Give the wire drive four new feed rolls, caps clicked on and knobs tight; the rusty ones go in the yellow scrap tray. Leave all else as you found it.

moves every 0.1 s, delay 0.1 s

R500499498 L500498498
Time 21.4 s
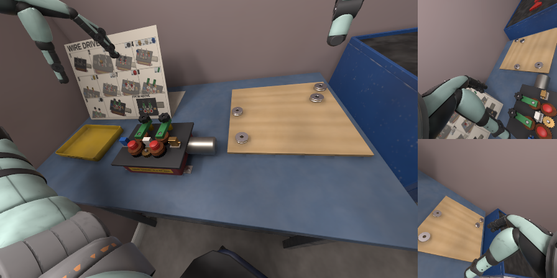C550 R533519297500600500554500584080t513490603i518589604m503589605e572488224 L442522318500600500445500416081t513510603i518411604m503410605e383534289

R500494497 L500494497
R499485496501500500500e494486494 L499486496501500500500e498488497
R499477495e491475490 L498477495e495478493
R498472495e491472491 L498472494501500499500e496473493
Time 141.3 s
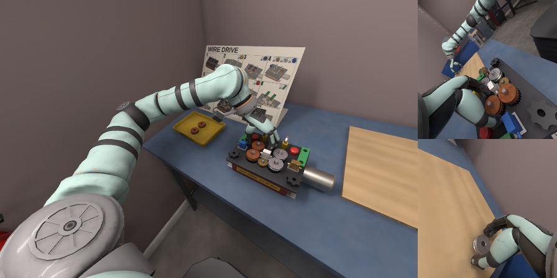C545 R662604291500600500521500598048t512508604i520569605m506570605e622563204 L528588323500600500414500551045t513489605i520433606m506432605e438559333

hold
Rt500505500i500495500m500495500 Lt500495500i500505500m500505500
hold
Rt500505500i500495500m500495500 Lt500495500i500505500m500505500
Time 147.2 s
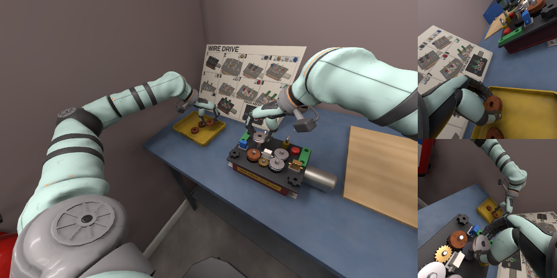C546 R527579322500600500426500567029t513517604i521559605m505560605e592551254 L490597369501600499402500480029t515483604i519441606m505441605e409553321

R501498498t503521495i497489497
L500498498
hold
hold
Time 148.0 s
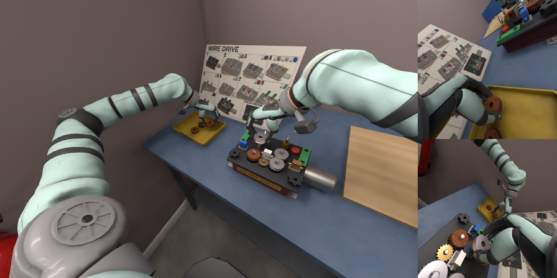C546 R528579322500600500427500568029t514517605i520559605m505559605e593552254 L490599368500600500402500480029t514483605i519441606m505441605e409553321

R500508499 L500511499
R500507498 L500507499t500479494i499512497
R500504498 L500503498
hold
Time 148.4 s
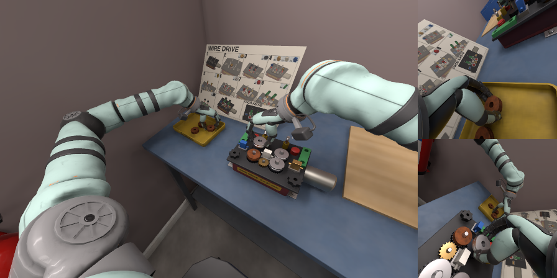C546 R528584322500600500426500568029t514517605i520559605m505559605e593554253 L490605368500600500402500480029t513483605i519441606m505441605e409556321

Rt501521494
hold
hold
R500500498
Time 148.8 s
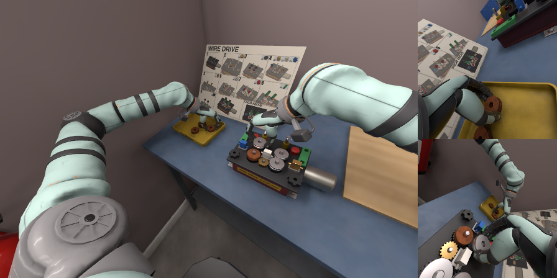C546 R528584322500600500427500568029t513517605i520559605m505559605e593555253 L490605368500600500402500480029t512483605i520441606m505441605e409556321

R500503498
R501505498
R501506498
R500505498t500520494
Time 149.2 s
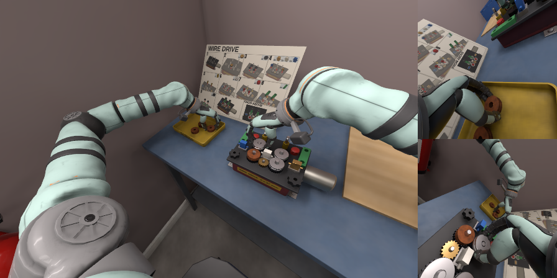C546 R528586322500600500427500568029t513518604i520559605m505560605e593556253 L490605368500600500402500480029t512483605i520441606m505441605e409556321

R500503499
R500501499
hold
hold
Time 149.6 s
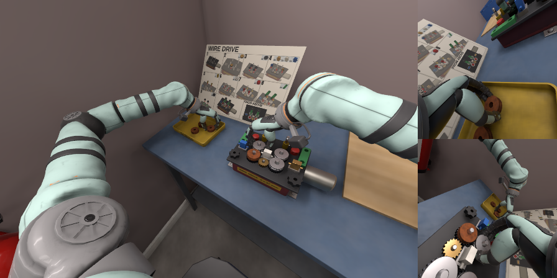C546 R528588322500600500427500568029t512517604i520559605m505560605e593557253 L490605368500600500402500480029t512483605i520441606m505441605e409556321

Rt501511498i499494499m500495498 L500499499t501489498i499506499m500505499
Rt501500500i500500501m500499500 Lt501500500i500501500m500501500
Rt500499500i500501500m500501500 Lt500501500i500499500m500499500
Rt500499500i500502500m500502500 Lt500501500i500498500m500498500
Rt500499500i500502499m500502500 Lt500501500i500498500m500498500
Rt500498500i500503500m500503500 Lt500502500i500497500m500497500
Rt500492500i500508500m500508500 Lt500506500i500493500m500494500
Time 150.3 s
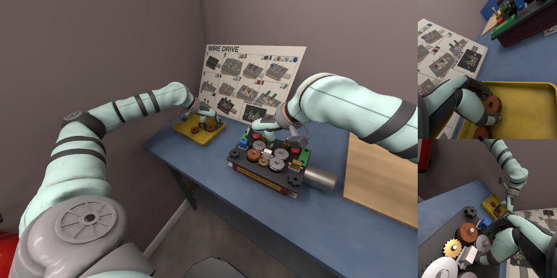C546 R528588322500600500426500568034t512515604i520561605m505562605e593557253 L490605368500600500402500480035t513486605i520439606m505438605e409556321

Rt500493500 Lt500505500
Rt501496500 Lt500502500
hold
Ri500501500
hold
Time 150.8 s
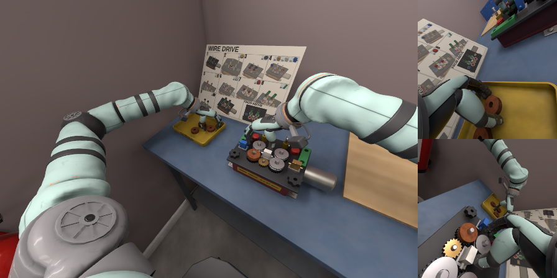C546 R528588322500600500427500568048t512509604i520569605m505570605e593557253 L490605368500600500402500480045t512490605i520432606m505433605e409556321

R501497498 L500496498
R501493498 L500492498
R500488498 L501486499
R500484498 L501481499
R505482498500502500500 L502477496500502500500
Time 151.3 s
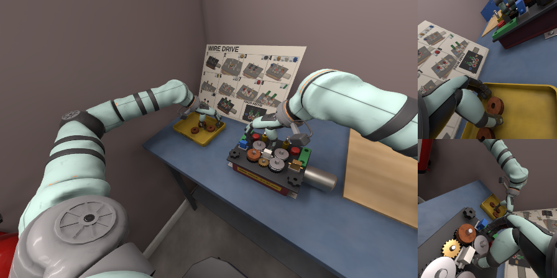C546 R528587322500600500427500568048t513509604i520569605m505570605e593556253 L490603368500600500402500480045t512489605i520432606m505432605e409555321

R515481496500506500500 L505472491500506500500
R528483493500510500500 L511469481500511500500
R542487491500514500500 L518469470500516500500
R550491490500516500500 L523472462500518500500
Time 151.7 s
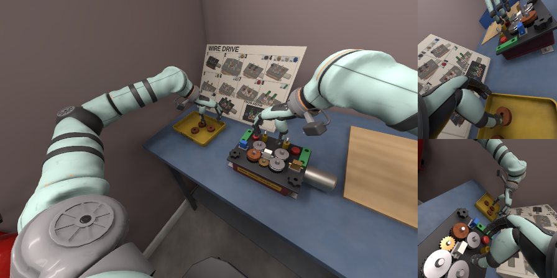C546 R535579321500600500433500574048t513509604i520569605m505570605e598551250 L493591364500600500401500489045t512489605i520432606m505432605e410551321

R552494490500517500500 L525477458500519500500
R552496490500517500500 L526482456499519500500
R552497490500517500500 L527485455499519500500
R552498490500517500500 L527488455499519500500
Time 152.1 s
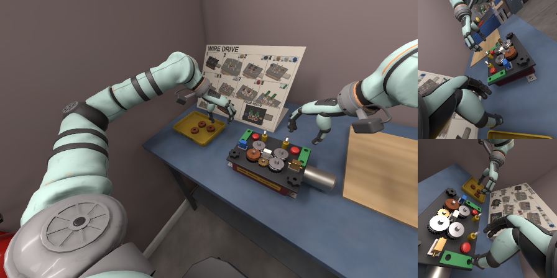C546 R557576317500600500454500589048t513509604i520569605m505570605e609548237 L503582347500600501401500517045t512489605i520432606m505432605e415550324

R552500490500517500500 L528490454499519500500e527501512
R552501490500517500500 L527493455499519500500
R552501490500516499500 L525497457500519500500
R552502490499516499500 L522501463499518500500
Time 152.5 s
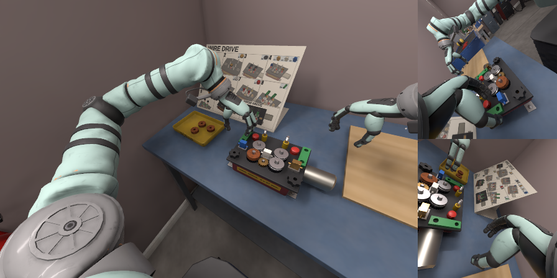C546 R580577313499600501479499598048t513509604i520569605m505570605e616548224 L514578328499600501411499545045t512489605i520432606m505432605e425550329

R552502490499517500500 L517504471499518500500
R551503491500517500500 L511506481500516499500
R551504491500517499500 L505506490500512499500
R551504490500517499500 L501504496499507500500
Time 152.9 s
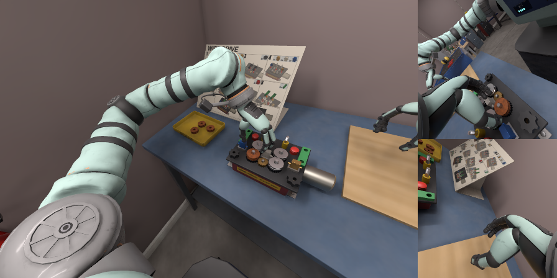C546 R604578309499600500504500600048t513509604i520569605m505570605e619548215 L522580315499600501426499567045t512489605i520432606m505432605e436554332

R551504490500517499500
R551505490500517499500
R550506490500517499500
R551507491500517499500
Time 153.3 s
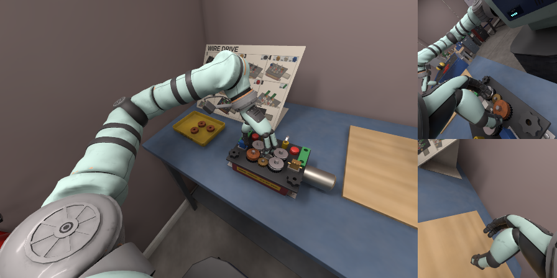C546 R627581305499600500530500595048t513509604i520569605m505570605e621548209 L523581314499600500430500571045t512489605i520432606m505432605e438555333

R551508491500517499500
R550509491500517499500
R549510491500517499500e497503509 L499499499
R547512491500517499500
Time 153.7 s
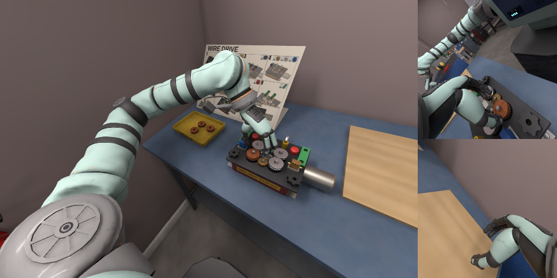C546 R650585301499600500553501585048t513509604i520569605m505570605e621550209 L523581314499600500430500571045t512489605i520432606m505432605e438555333

R544513492500516499500
R538514493500516499500
R528514495500517499500
R516512497500515498500
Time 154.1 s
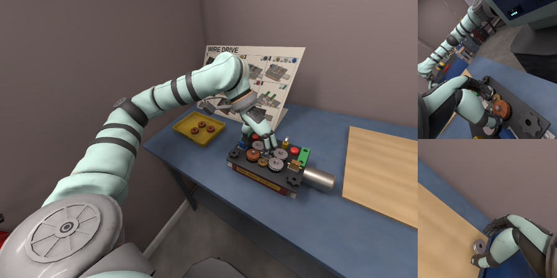C545 R670592298498600500573501568048t513509604i520569605m505570605e620553215 L523582315499600500430500571045t512489605i520432606m505432605e438555333

R506508499500511498500
R501504500500506499500
hold
hold
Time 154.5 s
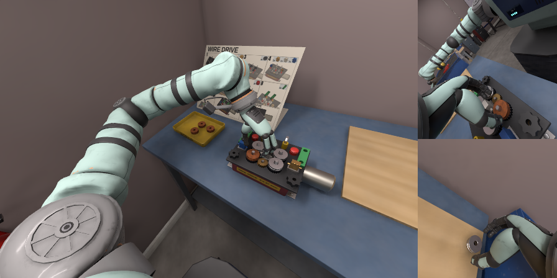C545 R675597297499600500584501555048t513509604i520569605m505570605e618554219 L523582314499600500430500571045t512489605i520432606m505432605e438555333

hold
hold
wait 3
R497498499 L498499500
hold
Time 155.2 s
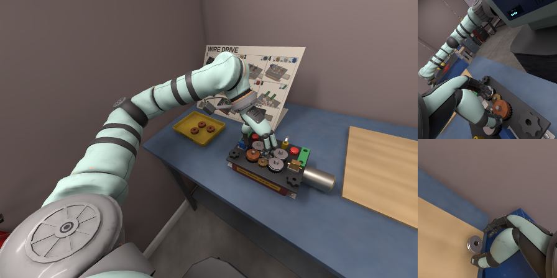C545 R675597297500600500584500555048t513509604i520569605m505570605e618554219 L523582314499600500430500571045t512489605i520432606m505432605e438555333

hold
hold
R501503502 L499503500
R504508504 L498507500501500499500
R502511503 L498510500
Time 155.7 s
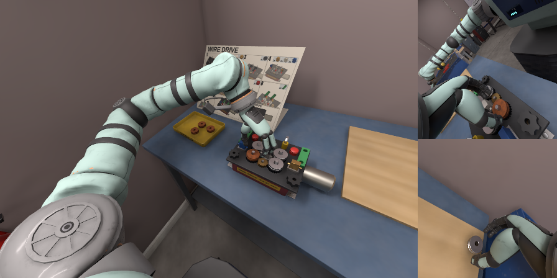C545 R675597298500600500584500555048t513509604i520569605m505570605e618555220 L522582315499600500430500571045t512489605i520432606m505432605e438556333

R499512501 L499511500
R499510499 L499509499
R499507498 L499506499
L499503499
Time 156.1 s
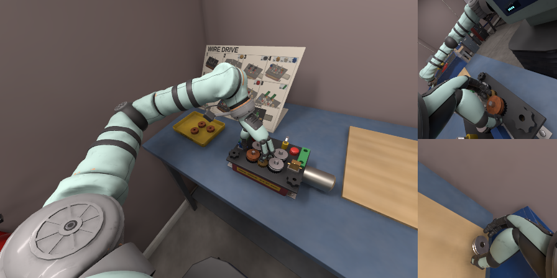C545 R677603299499600500584501555048t513509604i520569605m505570605e617558223 L522587315500600501430500571045t512489605i520432606m505432605e437559332

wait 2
Li500500499
Rt500503500i500497500m501497500 Lt500496500i500503500m500503500
Rt500506500i500495500m501495500 Lt500494500i500505500m500505500
Ri500495500 Li500505500m500505500
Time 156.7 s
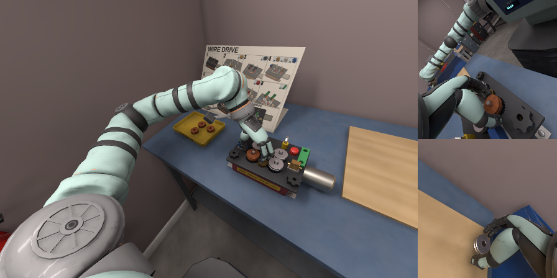C545 R677604299500600500584500555047t513509604i520569605m505569605e617558223 L522589315500600501430500571043t513489605i520433605m505433605e437560332

Rt500505500i500495500m500495500 Lt500495500i500506500m500505500
Rt500504500i500495500m500495500 Lt500496500i500506500m500505500
Rt500504500i500495500m500495500 Lt500498500i500503500m500505500
Rt500504500i500495500m500495500 Lm500501500
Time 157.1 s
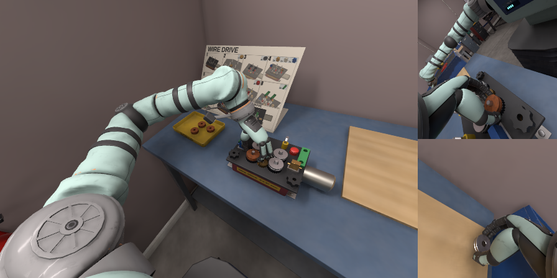C545 R677604299500600500584500555035t513515604i520562605m506563605e617558223 L522589315500600501430500571032t513484605i520439606m505439606e436559332

Rt500499500i500495500m499500500 Lt501490498i499505499m500503499
Rt500504499i500498499m500498499 Lt502482496i499508498m500507497
Rt501513497i499495498m500495498 Lt502478494i499511497m500509496
Rt501521495i499492498m500491497
Rt502521495i499491498 Lt502479494i499512497m500510497
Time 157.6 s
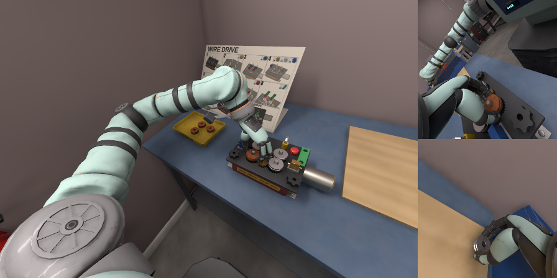C545 R676604299500600500584500555030t513517604i520559605m506561605e617558222 L522589315500600501430500571029t513482604i520440605m505441605e436559332

Ri499490498m499490497 L499497499
R498496499 L499493499i498512497
R498494499 L499489499
R498491498 L499483499
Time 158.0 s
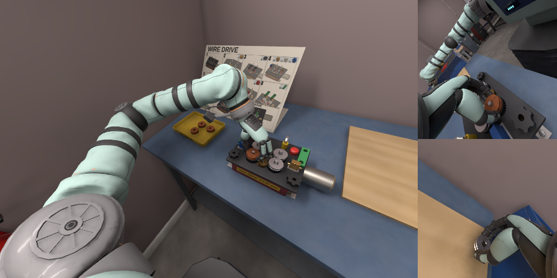C545 R676604299500600500584500555029t513518604i520559605m505560605e617558222 L522587315500600501430500571029t512482604i521440605m505441605e436559332

R498487498 L498479500
R494482499501496500500 L492480507500496500500
R488478500500491500500 L484484517500491500500
R477475501500487500500 L474490526500486500500
